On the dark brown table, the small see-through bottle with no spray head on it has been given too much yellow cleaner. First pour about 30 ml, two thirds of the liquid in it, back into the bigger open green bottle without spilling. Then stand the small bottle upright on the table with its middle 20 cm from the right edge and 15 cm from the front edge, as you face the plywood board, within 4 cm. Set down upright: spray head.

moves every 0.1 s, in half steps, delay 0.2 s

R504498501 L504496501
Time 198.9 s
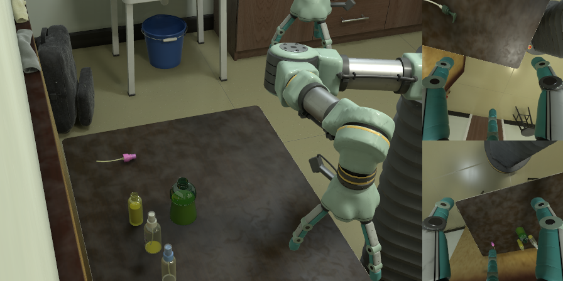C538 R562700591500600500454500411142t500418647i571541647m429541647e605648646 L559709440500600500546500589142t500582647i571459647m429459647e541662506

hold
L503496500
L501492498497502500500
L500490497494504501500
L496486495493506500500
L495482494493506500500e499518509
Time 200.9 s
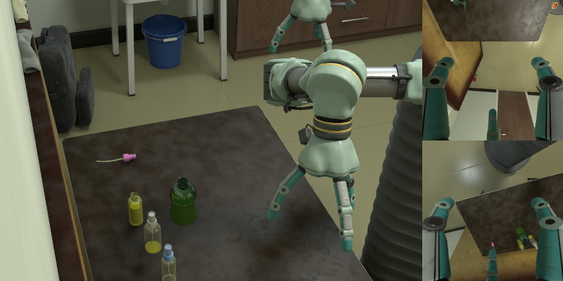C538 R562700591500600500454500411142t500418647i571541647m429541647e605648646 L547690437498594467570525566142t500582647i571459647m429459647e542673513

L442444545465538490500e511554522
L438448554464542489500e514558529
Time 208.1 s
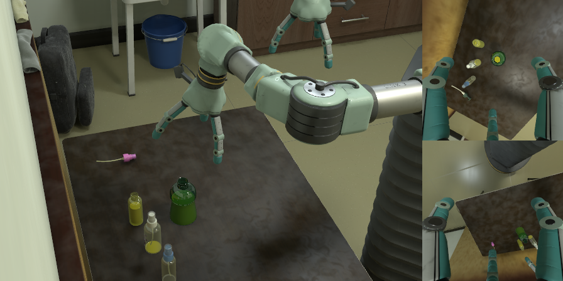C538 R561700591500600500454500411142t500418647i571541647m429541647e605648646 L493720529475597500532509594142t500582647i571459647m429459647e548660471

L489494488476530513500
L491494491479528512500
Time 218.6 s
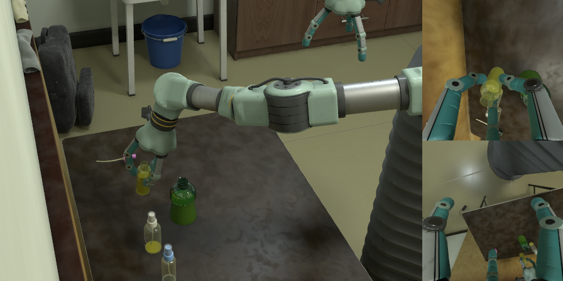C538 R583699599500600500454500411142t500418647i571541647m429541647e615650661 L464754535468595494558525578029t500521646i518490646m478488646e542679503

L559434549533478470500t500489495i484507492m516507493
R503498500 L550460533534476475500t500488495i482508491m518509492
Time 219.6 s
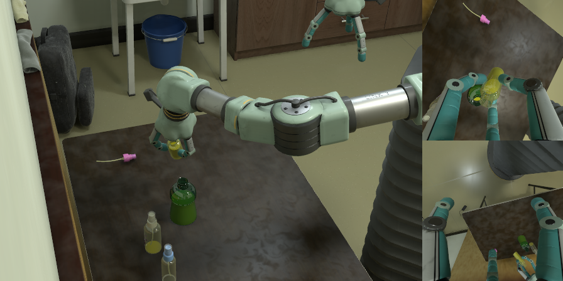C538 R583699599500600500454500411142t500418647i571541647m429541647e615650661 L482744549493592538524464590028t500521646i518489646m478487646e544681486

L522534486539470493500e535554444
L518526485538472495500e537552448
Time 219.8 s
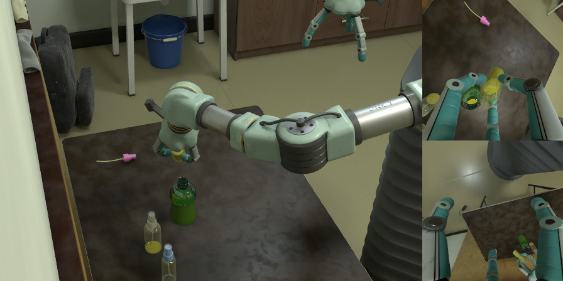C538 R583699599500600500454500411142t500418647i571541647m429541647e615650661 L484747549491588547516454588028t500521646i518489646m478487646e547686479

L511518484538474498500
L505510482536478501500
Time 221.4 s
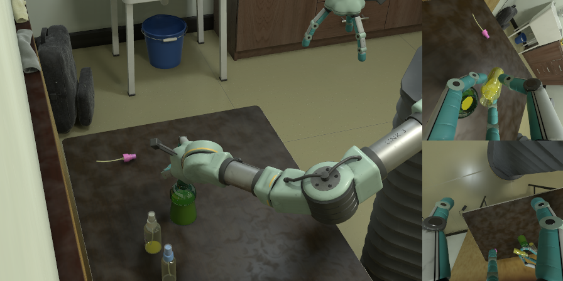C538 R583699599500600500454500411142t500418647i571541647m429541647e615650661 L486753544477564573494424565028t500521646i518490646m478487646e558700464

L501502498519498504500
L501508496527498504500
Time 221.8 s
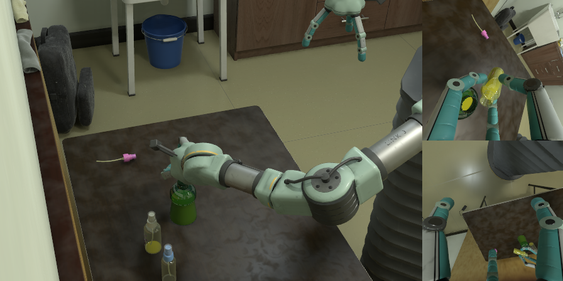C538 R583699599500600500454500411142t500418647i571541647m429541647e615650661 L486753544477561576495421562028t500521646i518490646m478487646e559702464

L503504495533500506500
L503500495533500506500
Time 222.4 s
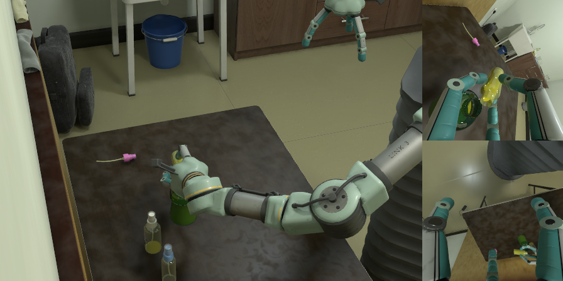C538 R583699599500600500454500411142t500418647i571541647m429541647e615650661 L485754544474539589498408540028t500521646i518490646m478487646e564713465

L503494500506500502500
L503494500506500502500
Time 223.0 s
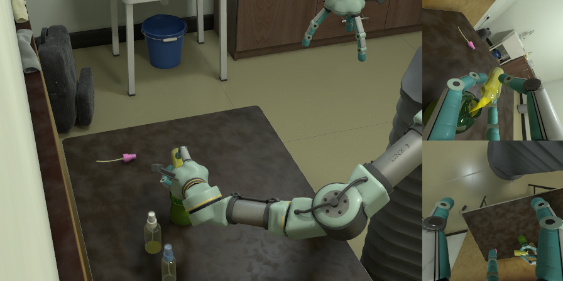C538 R583699599500600500454500411142t500418647i571541647m429541647e615650661 L485753543474531591499405532028t500521646i518490646m478487646e565715467

L504494501504500501500
L504494501506500502500
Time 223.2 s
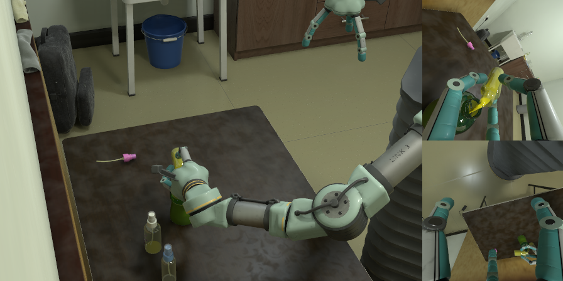C538 R583699599500600500454500411142t500418647i571541647m429541647e615650661 L485753543474529592499405530028t500521646i518490646m478487646e566716467

L503494500506500502500
L503496500506500502500
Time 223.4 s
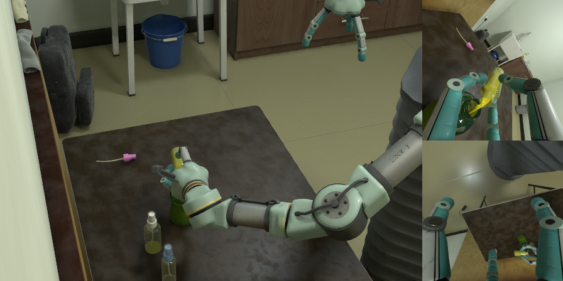C538 R583699599500600500454500411142t500418647i571541647m429541647e615650661 L485753543474528592499404529028t500521646i518490646m478487646e566716467

L503496500504500501500
L503496500506500502500
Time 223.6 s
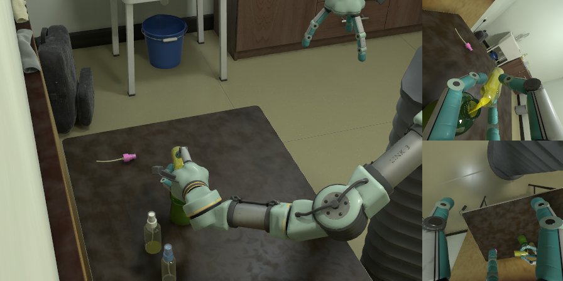C538 R583699599500600500454500411142t500418647i571541647m429541647e615650661 L485753543474526593500404527028t500521646i518490646m478487646e566717468

hold
L503494500507498500500
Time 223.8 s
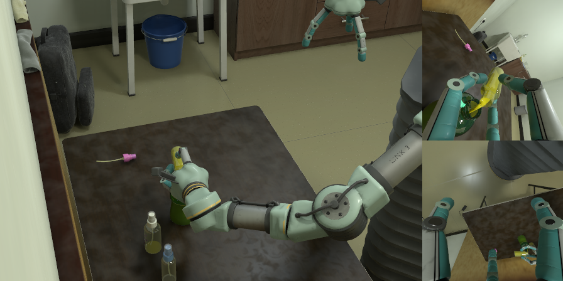C538 R583699599500600500454500411142t500418647i571541647m429541647e615650661 L485753543474525593500403526028t500521646i518490646m478487646e566717468

hold
L503494502507500500500
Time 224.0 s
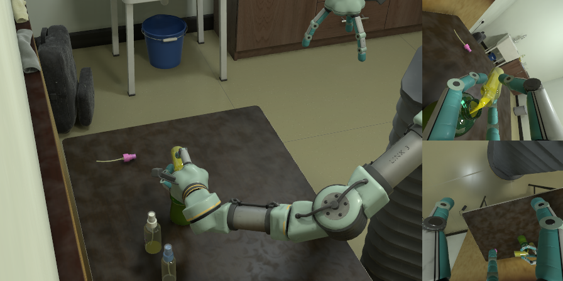C538 R583699599500600500454500411142t500418647i571541647m429541647e615650661 L485753543474523594500403524028t500521646i518490646m478487646e566718469

L503494502506500502500
L503494502506500502500
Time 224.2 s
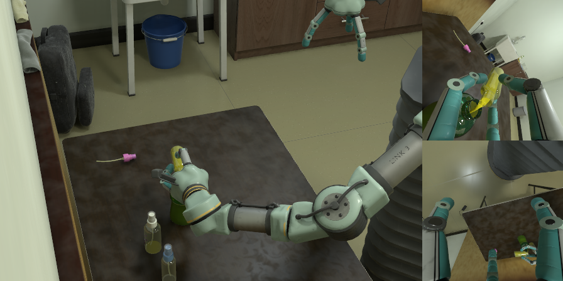C538 R583699599500600500454500411142t500418647i571541647m429541647e615650661 L485752543473521594500403522028t500521646i518490646m478487646e566719469

L504494501506500502500
L504496501
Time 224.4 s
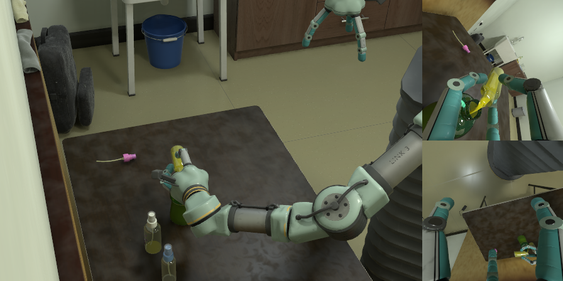C538 R583699599500600500454500411142t500418647i571541647m429541647e615650661 L485752543473520594500402521028t500521646i518490646m478487646e566719470

L504496501506500502500
L504496501506500502500
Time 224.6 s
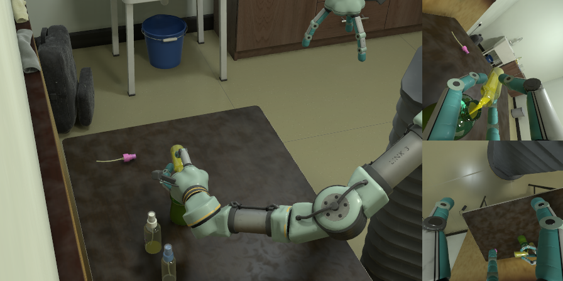C538 R583699599500600500454500411142t500418647i571541647m429541647e615650661 L485752543473518595501402519028t500521646i518490646m478487646e566719470

L504496501507500500500
L506494499506500502500
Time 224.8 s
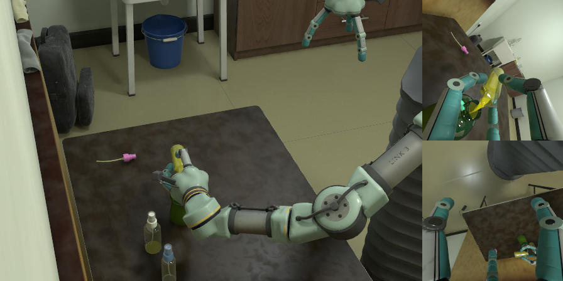C538 R583699599500600500454500411142t500418647i571541647m429541647e615650661 L485752543473517595501402518028t500521646i518490646m478487646e566720471

L504494498506500502500
L504494498506500502500
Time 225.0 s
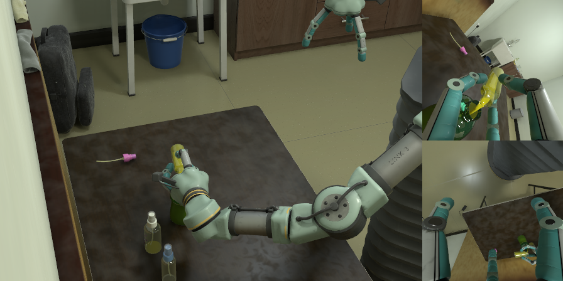C538 R583699599500600500454500411142t500418647i571541647m429541647e615650661 L485752543473515595501401516028t500521646i518490646m478487646e567720471

L503496500
L503498502496500499500
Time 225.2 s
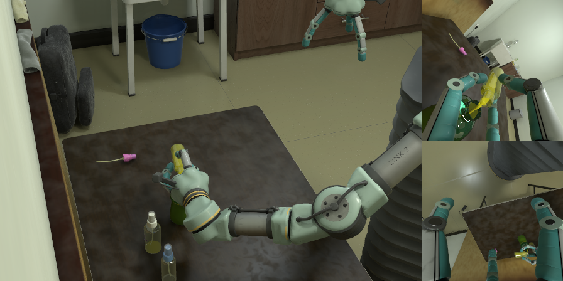C538 R583699599500600500454500411142t500418647i571541647m429541647e615650661 L485752543473513595502401514028t500521646i518490646m478487646e567721472

L504500505487500498500
L504502505472500495500
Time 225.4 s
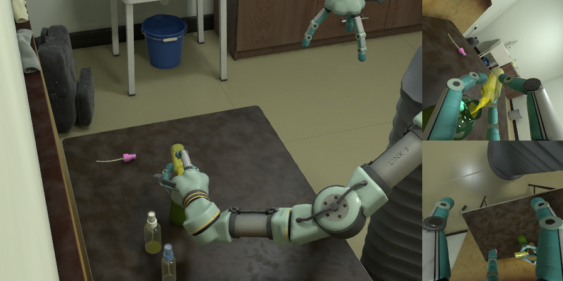C538 R583699599500600500454500411142t500418647i571541647m429541647e615650661 L485752543473511596502401512028t500521646i518490646m478487646e567721472

L505504503462500495500
L503502502453500494500
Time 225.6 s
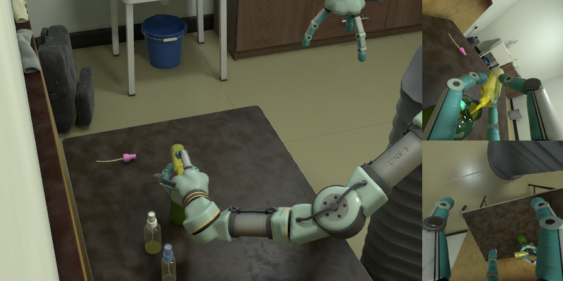C538 R583699599500600500454500411142t500418647i571541647m429541647e615650661 L485752543473514595502401515028t500521646i518490646m478487646e567721472

L503504502453500494500
L503502502465500495500t500490496i486507493m514508494
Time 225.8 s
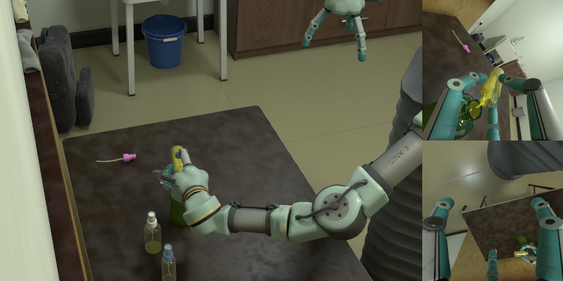C538 R583699599500600500454500411142t500418647i571541647m429541647e615650661 L485753543474523594500403524028t500521646i518490646m478487646e566718469

Lt500489495i485508492m516509493
Lt500491497i487506494m513507495
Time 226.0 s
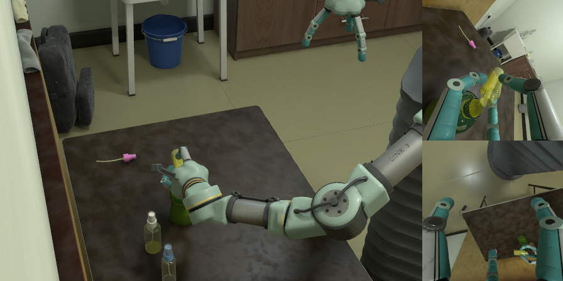C538 R583699599500600500454500411142t500418647i571541647m429541647e615650661 L485754543474536590498407537028t500521646i518491646m478487646e565714466

L503496500m513507494
hold
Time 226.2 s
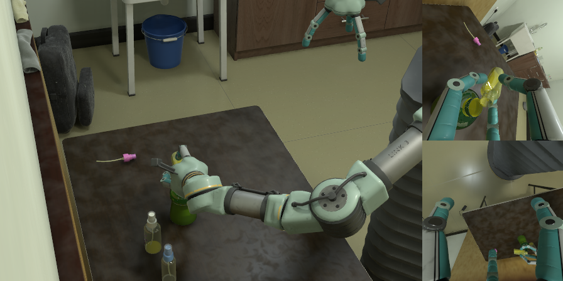C538 R583699599500600500454500411142t500418647i571541647m429541647e615650661 L485755543475543587497410544028t500521646i518491646m478488646e563711465

Lt500491496i488506494
hold
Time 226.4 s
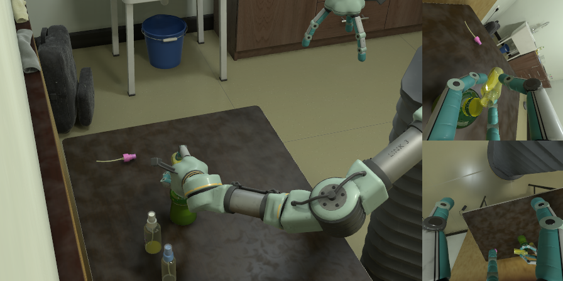C538 R583699599500600500454500411142t500418647i571541647m429541647e615650661 L485755543475544586497411545028t500521646i518491646m478488646e563711465

L503494502497502500500
L503492502493504500500
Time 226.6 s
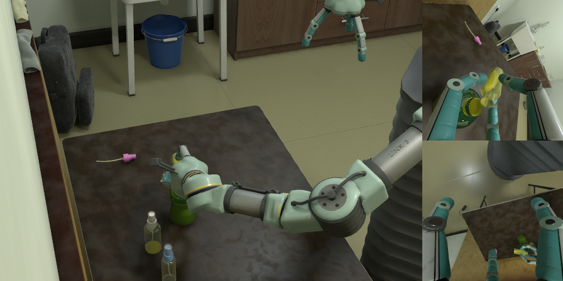C538 R583699599500600500454500411142t500418647i571541647m429541647e615650661 L485755543475544586497411545028t500521646i518491646m478488646e563711465

L504488508484508499500
L506484512472512498500
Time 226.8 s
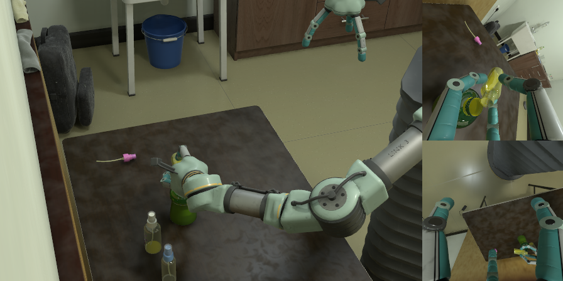C538 R583699599500600500454500411142t500418647i571541647m429541647e615650661 L485755543475544586497411545028t500521646i518490646m478488646e563711465

L508476523465518498500
L513470534462524498500t500490496m514507494
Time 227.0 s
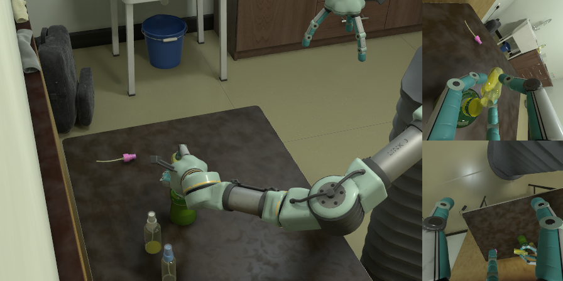C538 R583699599500600500454500411142t500418647i571541647m429541647e615650661 L485755544477547585497412548028t500521646i518491646m478488646e562709465

L520460551466530500500
L531450571470536501500i487507494
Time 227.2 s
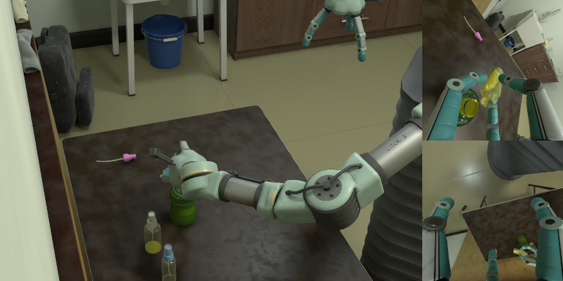C538 R583699599500600500454500411142t500418647i571541647m429541647e615650661 L486753545481554582499417555028t500521646i518491646m478488646e559705466

L540442589475542504500i486507494m514508494
L546436601478544504500t500489495i486507493m515508493
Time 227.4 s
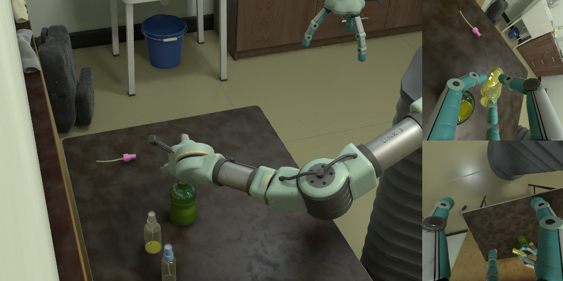C538 R583699599500600500454500411142t500418647i571541647m429541647e615650661 L487751548487563577503423563028t500521646i518491646m478487646e556701469

L548432609479546505500t500491496i488506494m513507494
L546432613481548503500
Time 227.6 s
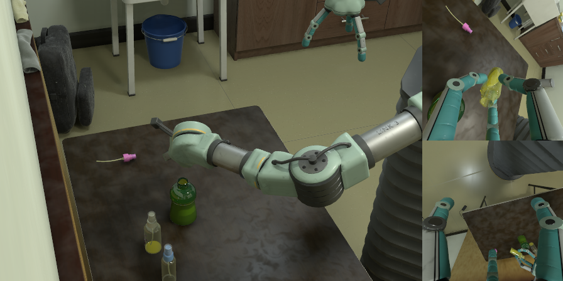C538 R583699599500600500454500411142t500418647i571541647m429541647e615650661 L490747554495568573511428568028t500521646i518491646m478487646e552697473

L544436609481548506500
L541446602483548507500
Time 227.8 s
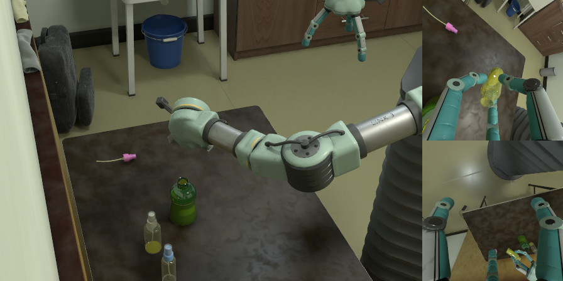C538 R583699599500600500454500411142t500418647i571541647m429541647e615650661 L494742563503572569521432570028t500520646i518491646m478487646e549693480

L537464582484546513500
L535486561486544517500
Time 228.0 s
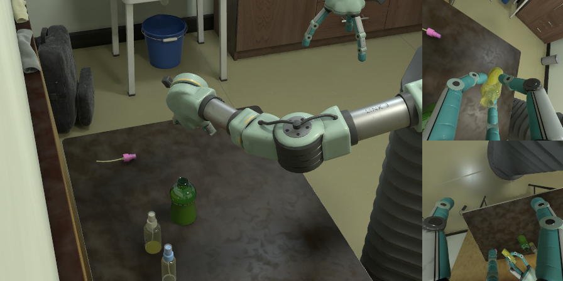C538 R583699599500600500454500411142t500418647i571541647m429541647e615650661 L497738572511576564531436570028t500521646i518491646m478487646e545688489

L530506541488544521500
L528520527490544525500
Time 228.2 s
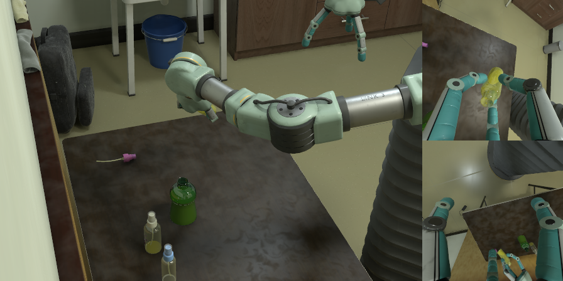C538 R583699600500600500454500411142t500418647i571541647m429541647e615650661 L500734580517579559542440568028t500521646i518491646m478487646e543684497

L526528518490542525500
L526532516490542528500
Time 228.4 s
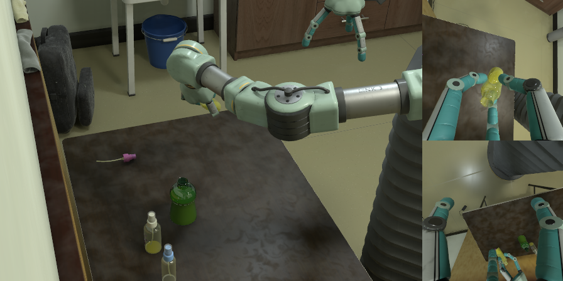C538 R583699600500600500454500411142t500418647i571541647m429541647e615650661 L502734583520582553554445565028t500520646i518491646m478487646e542682503

L526534516490542528500
L523534516490542528500
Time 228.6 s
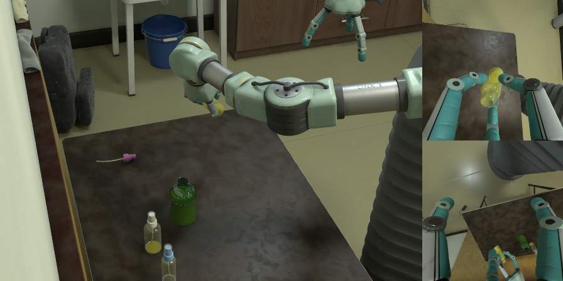C538 R583699599500600500454500411142t500418647i571541647m429541647e615650661 L504737585520585548565451559028t500520646i518491646m478487646e542682506

L524534514490542528500
L522534513490542528500i487505495
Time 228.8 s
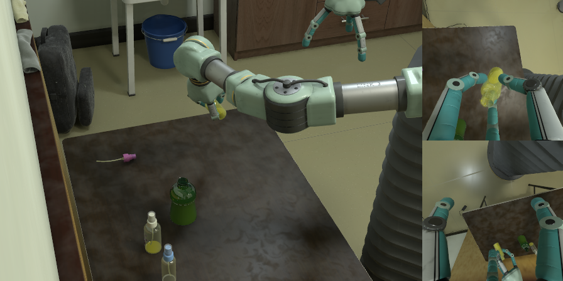C538 R583699599500600500454500411142t500418647i571541647m429541647e615650661 L506740586519588544575458552028t500520646i518491646m478487646e542682507

L525536513490542528500
L527536514490544528500
